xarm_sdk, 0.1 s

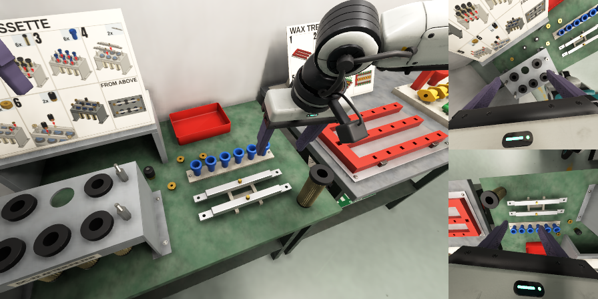R 459 -106 247, 24 5 -97, -19 98 0, 84. L 399 389 427, 0 0 -100, 0 -100 0, 128. Base. Head 3 49. Camera 147 4 592, 65 4 -76, 5 -100 0
right.set_servo_cartesian([459.1, -106.1, 247.3, 179.7, 14.2, -168.9])
right.set_gripper_position(560)
left.set_servo_cartesian([399.5, 389.0, 427.3, 179.9, 0.0, 0.0])
left.set_gripper_position(850)
base.move(0.0, 0.0, 0.0)
head.move(3.1, 49.3)

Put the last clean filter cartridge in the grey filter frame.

right.set_servo_cartesian([456.9, -158.2, 239.7, 180.1, 12.7, -170.0])
left.set_servo_cartesian([399.6, 388.9, 427.7, 179.9, 0.0, 0.0])
head.move(3.3, 49.3)
